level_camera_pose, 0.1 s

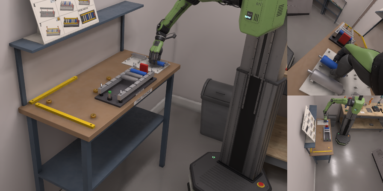R 132 935 2112, 2 100 -3, -48 -1 -88, 22, tips 16 28 124, 21 65 125, 4 65 125, -12 64 122. Base. Camera 964, 2 49 87, 100 -5 0
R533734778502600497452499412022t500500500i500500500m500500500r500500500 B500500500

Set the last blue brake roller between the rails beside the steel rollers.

R530728776505600492456495410007t501518495i499491498m500496499r500497499
